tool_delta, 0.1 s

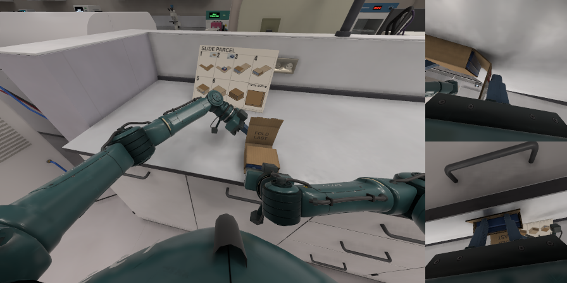R 157 385 272, 16 63 76, -98 0 21, 36. L 162 361 424, 77 58 -25, 25 9 97, 0. Base. Camera 1303, 0 68 74, 100 0 0

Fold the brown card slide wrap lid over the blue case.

R503499504500501500500 L501500500500500500501
